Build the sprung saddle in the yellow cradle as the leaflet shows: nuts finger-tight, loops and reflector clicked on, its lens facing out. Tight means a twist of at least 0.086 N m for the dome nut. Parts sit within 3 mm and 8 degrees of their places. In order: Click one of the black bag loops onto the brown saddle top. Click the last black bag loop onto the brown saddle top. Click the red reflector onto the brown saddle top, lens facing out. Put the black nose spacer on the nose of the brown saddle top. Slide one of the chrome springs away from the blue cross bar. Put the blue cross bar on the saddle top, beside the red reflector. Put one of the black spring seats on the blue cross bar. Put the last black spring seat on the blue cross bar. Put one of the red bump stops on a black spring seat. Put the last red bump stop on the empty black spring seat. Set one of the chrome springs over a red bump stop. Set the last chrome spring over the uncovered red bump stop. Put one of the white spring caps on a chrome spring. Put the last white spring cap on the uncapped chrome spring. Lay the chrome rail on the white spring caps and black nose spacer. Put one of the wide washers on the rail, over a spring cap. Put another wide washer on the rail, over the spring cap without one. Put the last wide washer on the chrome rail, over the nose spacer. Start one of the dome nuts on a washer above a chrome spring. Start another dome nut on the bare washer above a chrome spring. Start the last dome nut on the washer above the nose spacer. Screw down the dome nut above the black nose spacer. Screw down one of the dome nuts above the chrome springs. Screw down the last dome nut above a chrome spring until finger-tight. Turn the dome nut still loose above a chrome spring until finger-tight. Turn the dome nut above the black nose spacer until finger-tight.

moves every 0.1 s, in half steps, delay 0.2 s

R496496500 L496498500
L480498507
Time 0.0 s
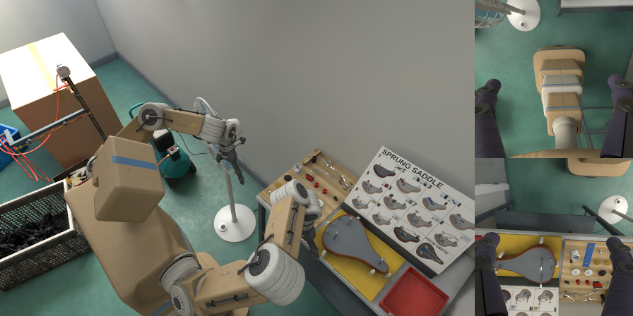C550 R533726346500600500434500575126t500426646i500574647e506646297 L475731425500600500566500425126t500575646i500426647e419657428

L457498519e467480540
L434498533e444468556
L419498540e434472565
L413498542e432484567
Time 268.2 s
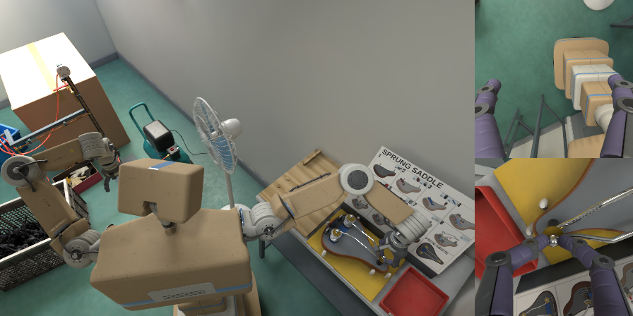C550 R617771350499600500489500599009t500486646i500512647e573679374 L368736413500600500599500513126t500575646i500426647e327663379

R500498498502612500500
R500496496500570500500
R500496496500526500500
hold
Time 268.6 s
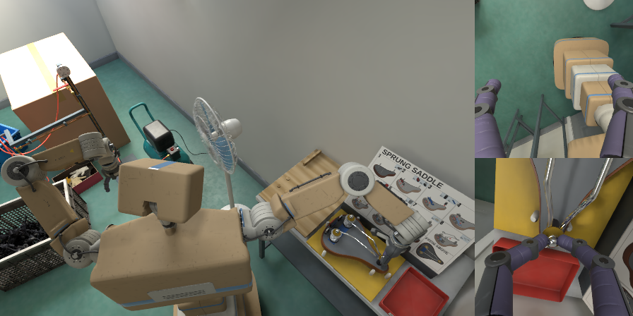C550 R617771350500600500564500577009t500485646i500511647e572676372 L369736413500600500599500513126t500575646i500426647e327663379

hold
Rt500504498i500493497
Rt500501499i500498499
Rt500499500i500501500
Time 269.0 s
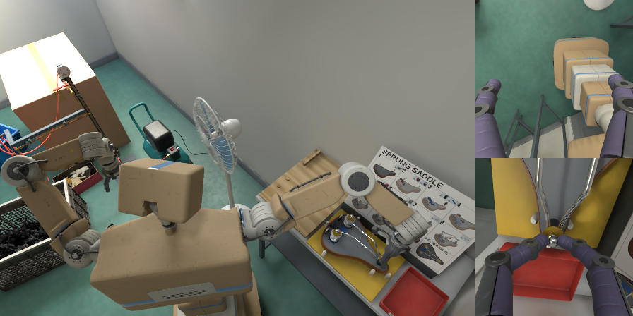C550 R617771350500600500568500573010t500485646i500512647e572676372 L369736413500600500599500513126t500575646i500426647e327663379

R498498498t500497500i500503500
Rt500495500i500505500
Rt500494500i500507499
Rt500498500
Ri500503500
R498496498500492500500
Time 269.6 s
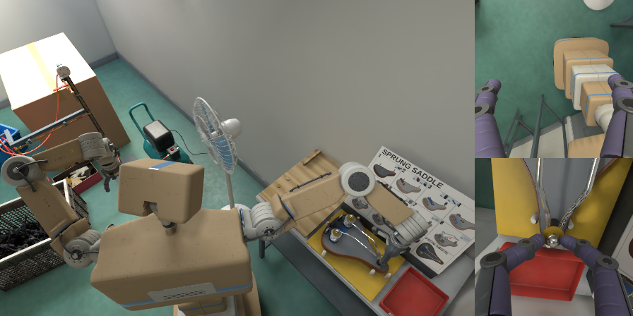C550 R617771349500600500568500573020t500480646i500516647e572676372 L369736413500600500599500513126t500575646i500426647e327663379

R498496498500454500500
R498496498500414500500
R500496496500394500500
R498496498502390500500
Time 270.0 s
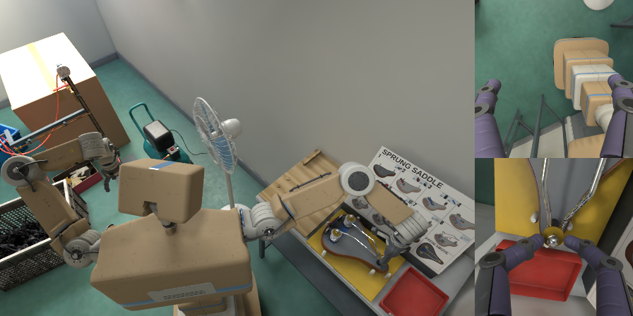C550 R617771350500600500563500578023t500480646i500520647e572676373 L369736413500600500599500513126t500575646i500426647e327663379

R498496498502390500500
R498496496500390500500
R498498496500390500500
R498498498500390500500e504514504
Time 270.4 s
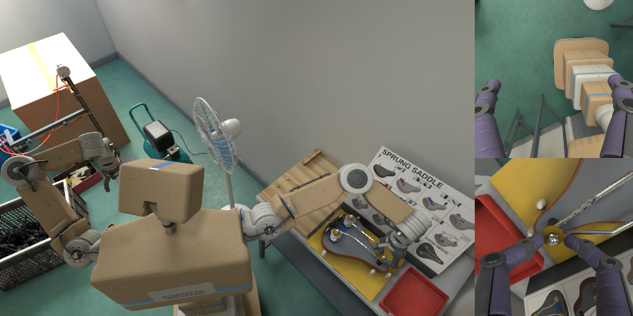C550 R617771350500600500481500598023t500480646i500520647e573681375 L369736413500600500599500513126t500575646i500426647e327663379

R498496498500388500500e502502500
R498496498500390502500
R498498498500388500500e500500500
R498498496500390500500
